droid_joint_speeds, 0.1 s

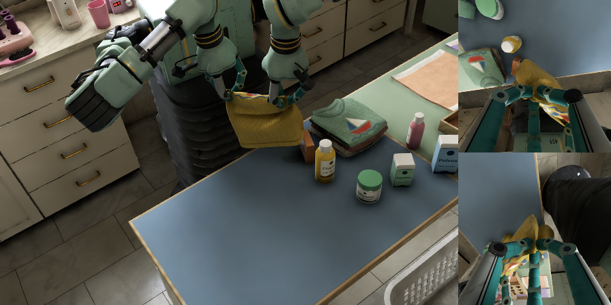R joints 103 25 -63 118 -111 130 86, 353 -60 1074, 0 15 -99, -85 52 8, 6, tips 0 -12 146, 7 5 144, -11 6 145. L joints 117 16 -91 87 -101 123 -30, 446 33 1073, -12 0 -99, 47 -88 -6, 6, tips 0 13 145, 9 -4 143, -9 -6 143. Torso joints 275. Base. Camera 1143 -354 1704, -68 23 -70, 43 89 -12

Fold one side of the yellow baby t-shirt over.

[0.04, -0.09, -0.05, -0.08, 0.08, -0.06, -0.40, 1.00, 0.000, 0.000, 0.000, 0.000, 0.000, 0.000, 0.000, 0.000, 0.000, -0.01, 0.25, 0.09, 0.32, 0.03, 0.02, 0.57, 1.00, 0.000, 0.000, 0.000, 0.000, 0.000, 0.000, 0.000, 0.000, 0.000, 0.000, 0.000, 0.000, 0.00]
